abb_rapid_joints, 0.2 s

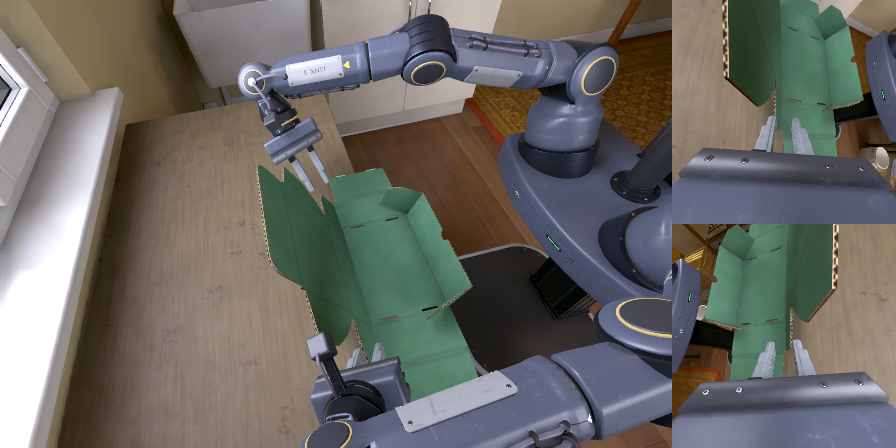R joints -1 75 -44 24 -126 -110 81, 620 -169 83, -32 59 -74, 94 9 -33, 25. L joints 15 74 32 21 -13 108 -87, 618 199 83, -31 -60 -74, -94 9 33, 22. Torso joints 478. Base. Camera 673 332 612, -10 -58 -81, -97 24 -5
T_ROB_R: MoveAbsJ [-0.8,74.8,-43.5,24.2,-125.6,-109.8,80.7], vmax, fine, tool0;
T_ROB_R: g_MoveTo 25.3;
T_ROB_L: MoveAbsJ [15.4,73.8,32.2,21.2,-13.5,107.6,-87.2], vmax, fine, tool0;
T_ROB_L: g_MoveTo 22.3;
Set_torso [477.6];
Set_base [0.0,0.0,0.0];

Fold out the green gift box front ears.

T_ROB_R: MoveAbsJ [-9.0,67.8,-47.6,39.8,-130.8,-103.8,67.9], vmax, fine, tool0;
T_ROB_L: MoveAbsJ [17.5,64.6,31.8,37.7,-15.9,99.2,-91.4], vmax, fine, tool0;
T_ROB_L: g_MoveTo 27.3;
